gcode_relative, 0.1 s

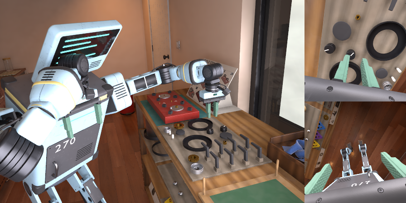R 292 -65 1150, 0 0 -100, 0 -100 0, 110. L 498 489 1023, -1 0 -100, -58 -82 1, 26. Base. Camera 929 -491 1479, -59 74 -33, 79 60 -8

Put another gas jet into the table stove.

T2 G91 G1 X17.4 Y-8.8 Z-0.6 A0.0 B0.0 C-1.1 S25.7
